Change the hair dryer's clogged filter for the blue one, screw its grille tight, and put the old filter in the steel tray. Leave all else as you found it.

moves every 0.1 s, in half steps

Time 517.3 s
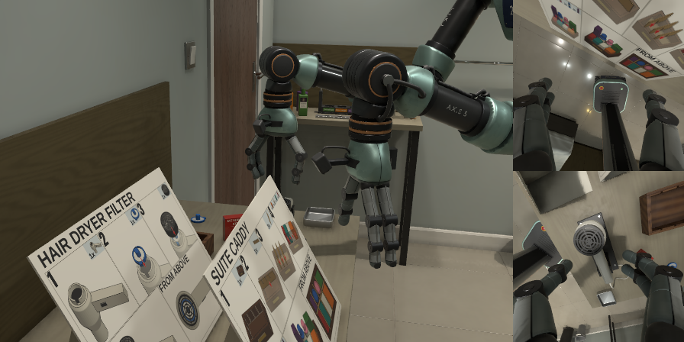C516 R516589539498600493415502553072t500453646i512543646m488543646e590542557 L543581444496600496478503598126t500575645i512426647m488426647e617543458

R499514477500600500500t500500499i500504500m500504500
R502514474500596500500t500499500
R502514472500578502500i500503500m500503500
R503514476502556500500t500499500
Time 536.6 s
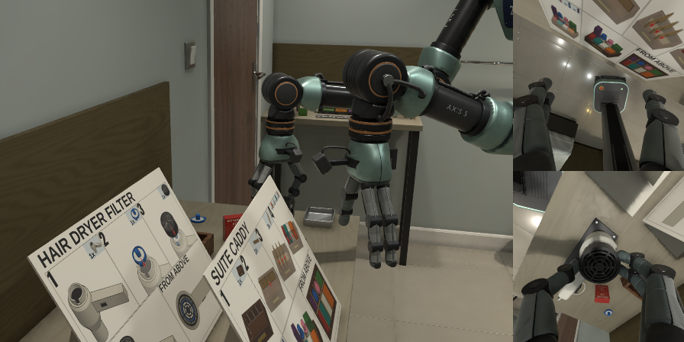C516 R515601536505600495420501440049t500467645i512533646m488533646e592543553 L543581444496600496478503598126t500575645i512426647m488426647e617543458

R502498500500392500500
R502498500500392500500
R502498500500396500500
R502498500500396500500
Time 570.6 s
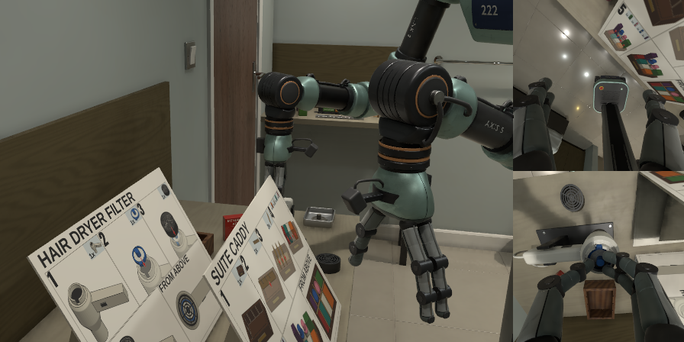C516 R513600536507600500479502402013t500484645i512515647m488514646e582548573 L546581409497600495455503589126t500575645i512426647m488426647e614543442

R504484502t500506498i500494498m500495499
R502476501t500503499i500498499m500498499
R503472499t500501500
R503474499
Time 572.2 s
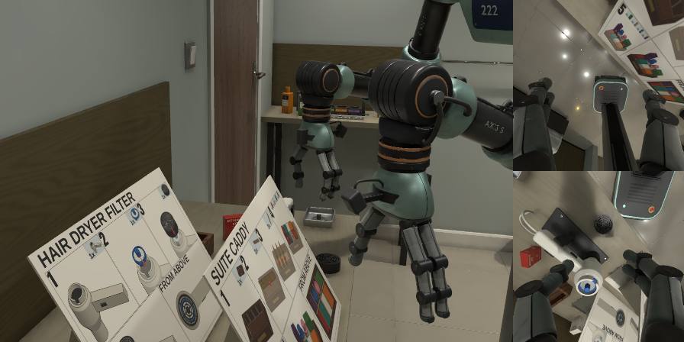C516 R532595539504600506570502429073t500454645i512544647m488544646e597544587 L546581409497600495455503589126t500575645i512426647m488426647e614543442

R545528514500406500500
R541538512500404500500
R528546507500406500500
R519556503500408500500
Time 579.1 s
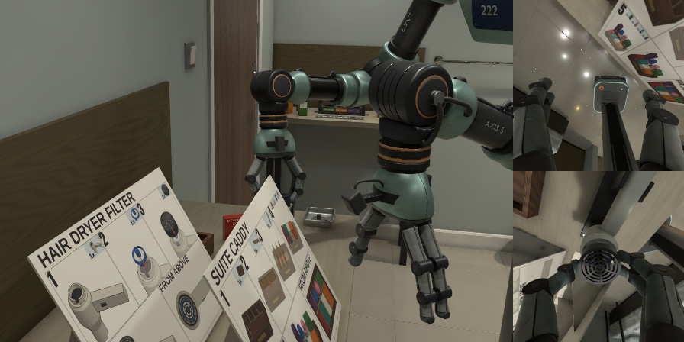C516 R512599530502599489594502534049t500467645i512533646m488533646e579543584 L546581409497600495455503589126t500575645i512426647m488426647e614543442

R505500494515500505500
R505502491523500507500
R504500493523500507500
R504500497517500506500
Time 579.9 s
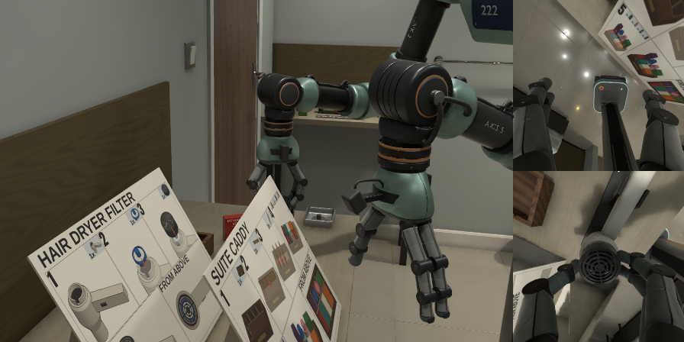C516 R512601530496600506594502535049t500467645i512533646m488533646e582548572 L546581409497600495455503589126t500575645i512426647m488426647e614543442

hold
R502500501502520501500
R502500501502542501500
R501500503500570500500
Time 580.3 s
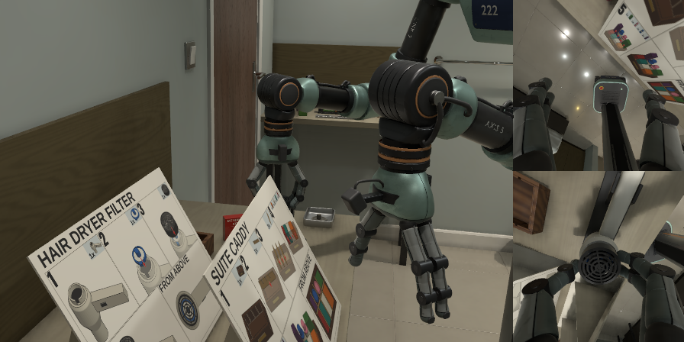C516 R512601530497600507597501525049t500467645i512533646m488533646e582548571 L546581409497600495455503589126t500575645i512426647m488426647e614543442

R503500504500594500500
R503502504500606500500
R504502502500606500500
R504502502500606500500
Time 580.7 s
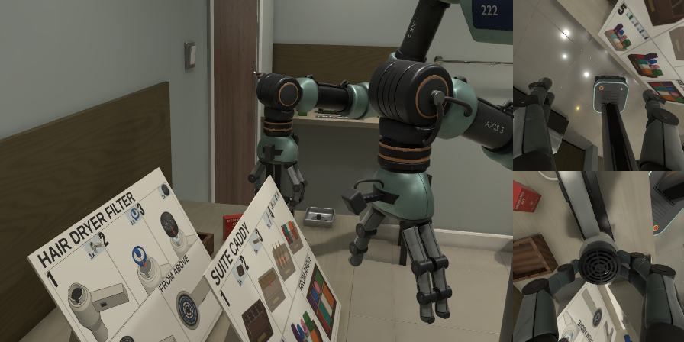C516 R511601533503600507585501448049t500467645i512533646m488533646e582548572 L546581409497600495455503589126t500575645i512426647m488426647e614543442

R504502502500606500500
R504502502500606500500
R504500502500608500500
R504500502502608501500
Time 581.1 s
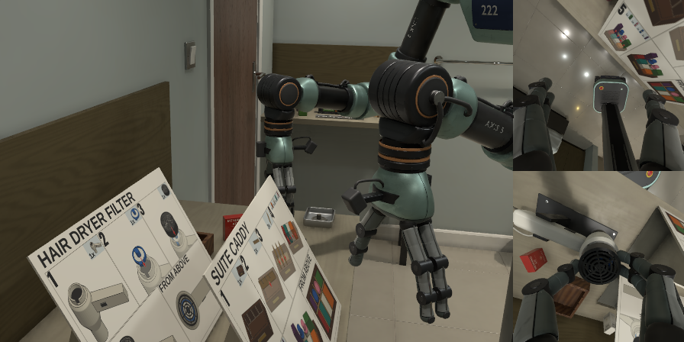C516 R511601535507600503531501405049t500467645i512533646m488533646e582548573 L546581409497600495455503589126t500575645i512426647m488426647e614543442

R504500502502604501500
R504500502500606500500
R504500502500606500500
R504500500500606500500
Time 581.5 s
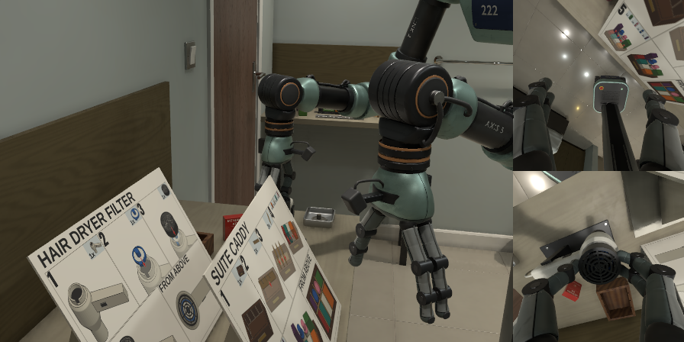C516 R514601536507600497445501417049t500467645i512533646m488533646e583548573 L546581409497600495455503589126t500575645i512426647m488426647e614543442

R504500500500606500500
R504500500500606500500
R504500500500606500500
R503500499500606500500
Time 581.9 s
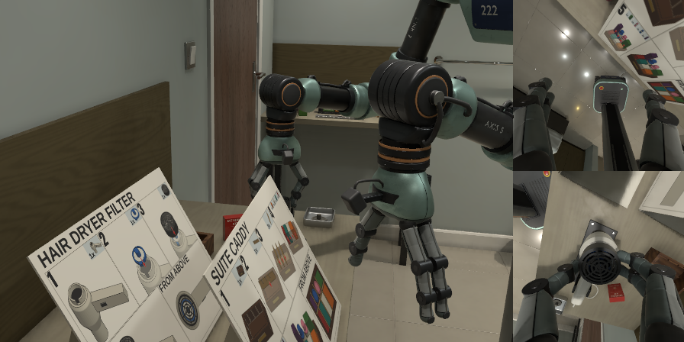C516 R517602535503600493402501482049t500467645i512533646m488533646e583548573 L546581409497600495455503589126t500575645i512426647m488426647e614543442

R503502499500606500500
R503502499500606500500
R503502499500608500500
R503500499500604500500
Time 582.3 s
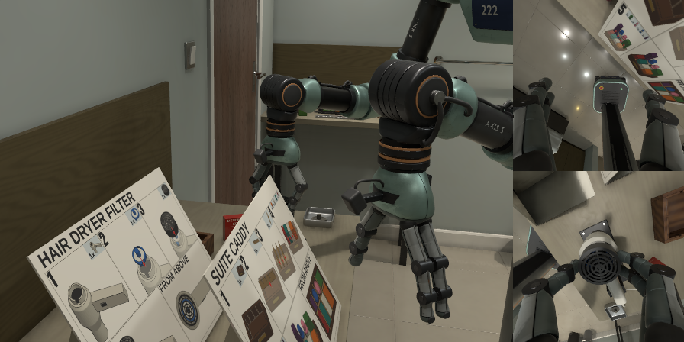C516 R517602532497600493414501550049t500467645i512533646m488533646e584548572 L546581409497600495455503589126t500575645i512426647m488426647e614543442

R501500498498604499500
R501500498498608499500
R501500498500606500500
R501500498500606500500
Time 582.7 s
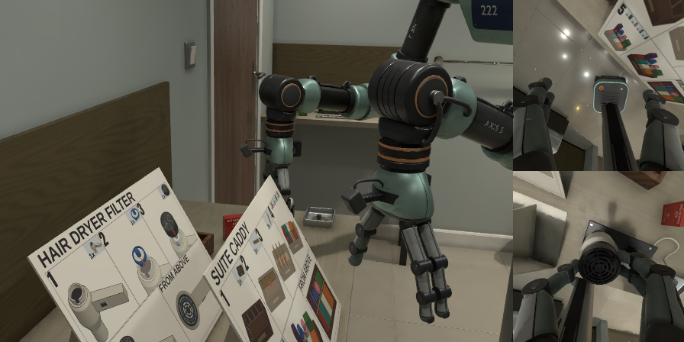C516 R516602530493600498485501599049t500467645i512533646m488533646e583549572 L546581409497600495455503589126t500575645i512426647m488426647e614543442

R500500500500606500500
R502500501500604500500
R502500501500598500500
R502500501500564500500
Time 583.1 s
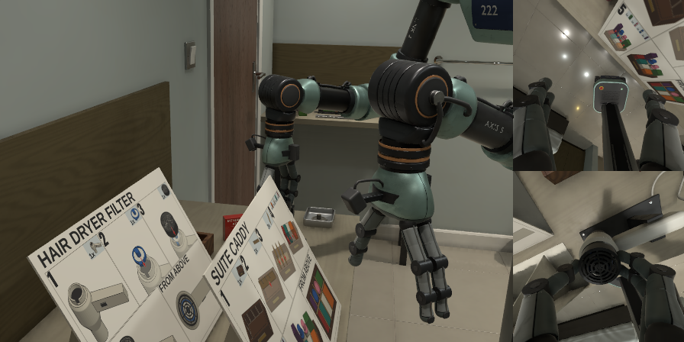C516 R514602529493600504559501581049t500467645i512533646m488533646e583549571 L546581409497600495455503589126t500575645i512426647m488426647e614543442

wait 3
Rt500512497i500490498m500490498
Rt500499500i500499500m500499500
Rt500499500i500501500m500501500
R503500499500496500500t500498500i500503500m500503500
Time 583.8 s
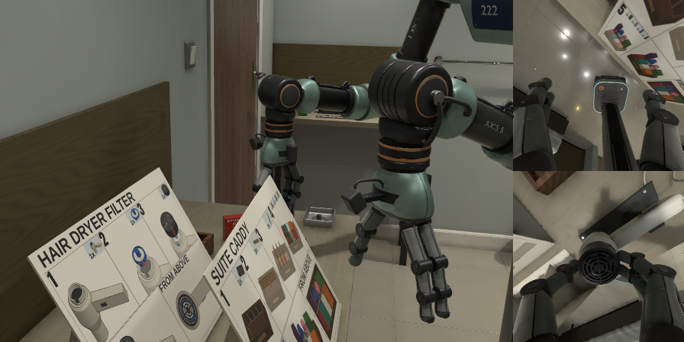C516 R513602529494600504567501574052t500465645i512533646m488534646e583549571 L546581409497600495455503589126t500575645i512426647m488426647e614543442

R503500499500492500500t500497500i500504500m500504500
R503500499500484500500t500492500i500508500m500508500
R502498501500450500500t500491500i500508500
R502496501499412502500t500494500
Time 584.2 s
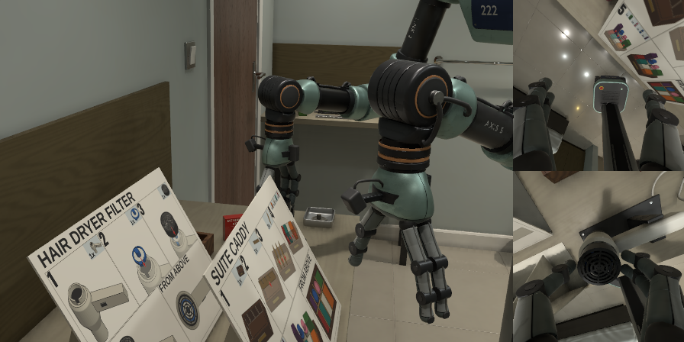C516 R514602529493600502544501590067t500457645i512541646m488541646e583549571 L546581409497600495455503589126t500575645i512426647m488426647e614543442

R503498499499396502500
R503498499500392500500
R504498500500392500500
R502498501500390500500
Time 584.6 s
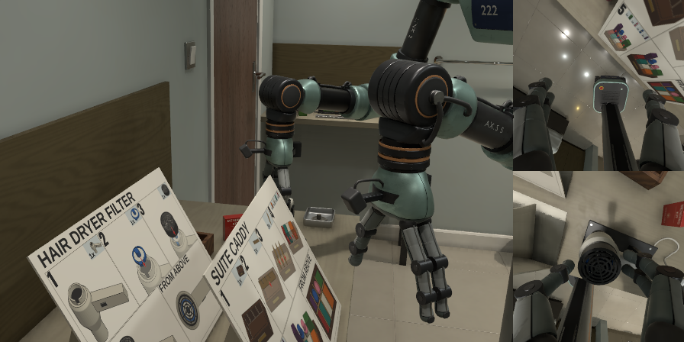C516 R517602531493600496465501594070t500456645i512543646m488542646e583549572 L546581409497600495455503589126t500575645i512426647m488426647e614543442

R502498501500390500500
R504498502500392500500
R504498502500392500500
R504498502500390500500
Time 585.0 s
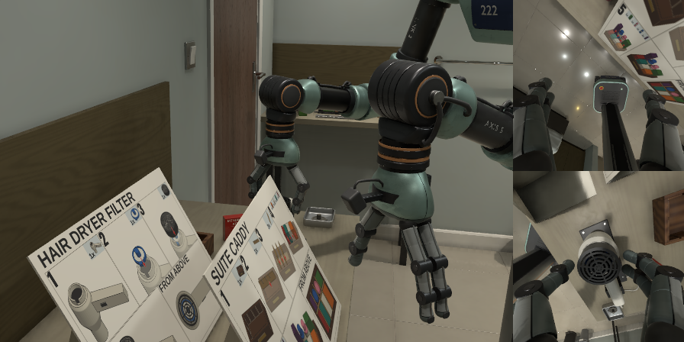C516 R517602533498600493408501538070t500456645i512543646m488542646e583548572 L546581409497600495455503589126t500575645i512426647m488426647e614543442

R503498499500390500500
R503498499500390500500
R502498501500392500500
R502498501500392500500
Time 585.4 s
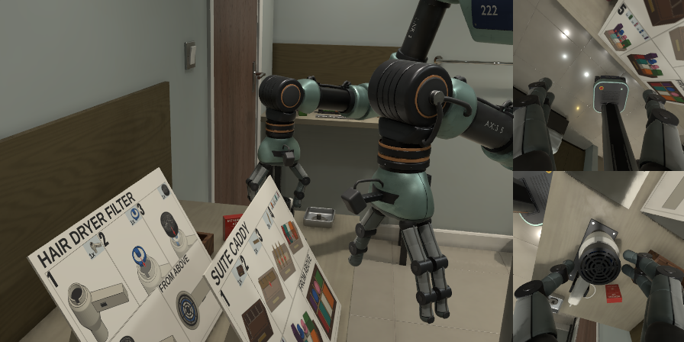C516 R516602535504600494409501458070t500456645i512543646m488542646e583548572 L546581409497600495455503589126t500575645i512426647m488426647e614543442

R502498501500392500500
R502498501500390500500
R502498501500390500500
R502498501500390500500
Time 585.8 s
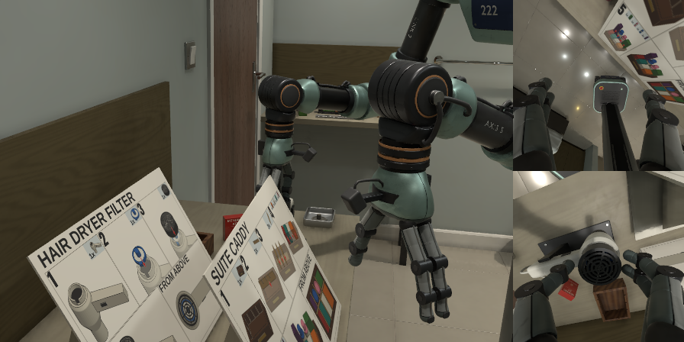C516 R513602536508600499469501405070t500456645i512543646m488542646e583548573 L546581409497600495455503589126t500575645i512426647m488426647e614543442

R500498500500394500500
R501498498500394500500
R503498499500394500500
R503498499500392500500
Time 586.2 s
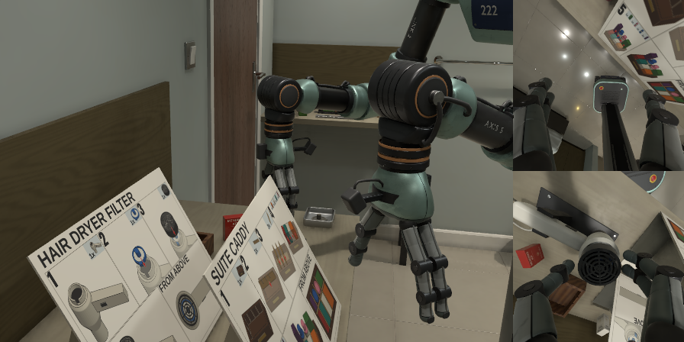C516 R511602534506600505548501412070t500456645i512543646m488542646e583548572 L546581409497600495455503589126t500575645i512426647m488426647e614543442

R502498501500392500500
R500498500500392500500
R501498498500394500500
R502498496500392500500
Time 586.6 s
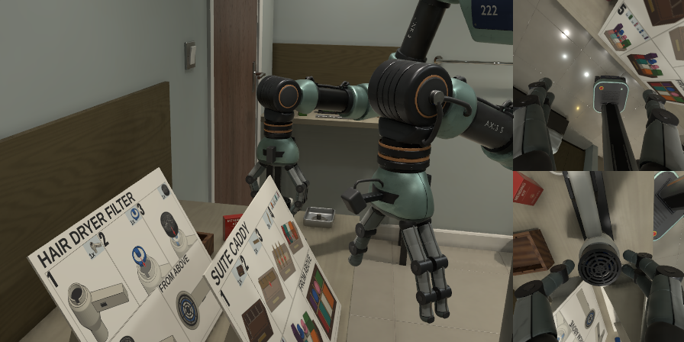C516 R511602532501600508597501475070t500456645i512543646m488542646e583548572 L546581409497600495455503589126t500575645i512426647m488426647e614543442

R503498499499392502500
R503496499499400502500
R503496499500438500500
R503498499500478500500
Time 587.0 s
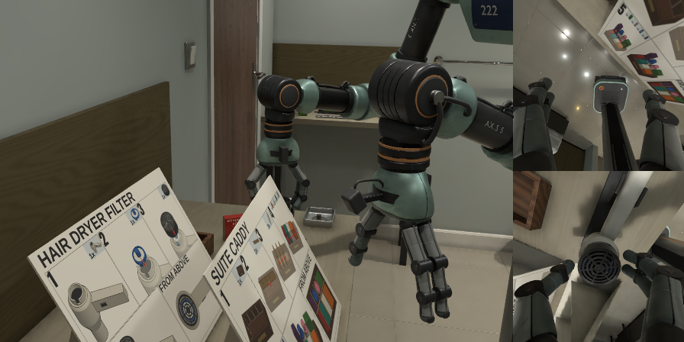C516 R512602530496600507595501531070t500456645i512543646m488542646e583548572 L546581409497600495455503589126t500575645i512426647m488426647e614543442

hold
hold
Rt500505500i500495500m500496500
R502498501500502500500m500495500
Rt500505500i500495500
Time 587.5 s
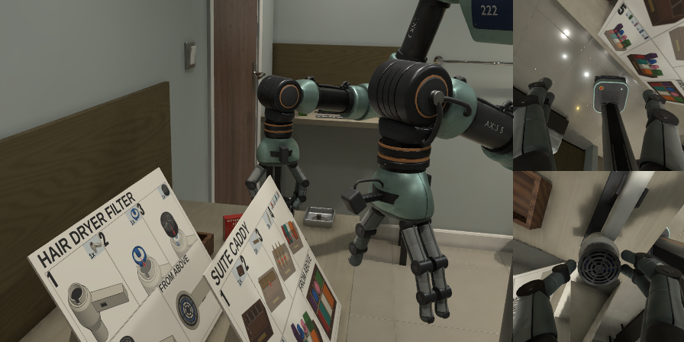C516 R512602530496600507595501533064t500459645i512540646m488540646e583548572 L546581409497600495455503589126t500575645i512426647m488426647e614543442

R503498499500502500500t500505500i500495500m500495500
R503498499500506500500t500505500i500495500m500495500
R503498499500516500500t500505500i500495500
R502498501500550500500t500505500i500495500m500495500
